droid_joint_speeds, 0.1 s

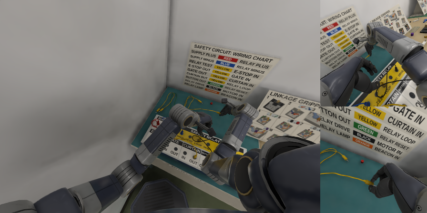R joints 33 21 17 81 12 -66 -4, 470 -509 63, 17 19 -97, 73 -69 -1, 1, tips 15 36 124, 16 58 126, 7 45 63, -10 42 56, -22 42 51. L joints -49 35 -10 82 19 -74 7, 325 -280 180, -19 -21 -96, -52 85 -8, 25, tips 15 -27 125, 24 -67 126, 6 -67 125, -10 -40 66, -21 -39 59. Torso joints 703. Base. Head -11 52. Camera 107 -17 707, 61 -12 -78, -19 -98 0

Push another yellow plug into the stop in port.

[0.39, -0.21, 0.29, 0.37, 0.78, -0.59, -0.51, 1.00, 0.000, 0.000, 0.000, 0.000, 0.000, 0.000, 0.000, 0.000, 0.000, 0.000, 0.000, 0.000, 0.000, 0.000, 0.000, -0.35, 0.45, 0.08, -0.71, -0.09, 0.39, 0.70, 0.74, 0.000, 0.000, 0.000, 0.000, 0.000, 0.000, 0.000, 0.000, 0.000, 0.000, 0.000, 0.000, 0.000, 0.000, 0.000, 0.000, 0.000, 0.000, 0.00, 0.00, 0.00]
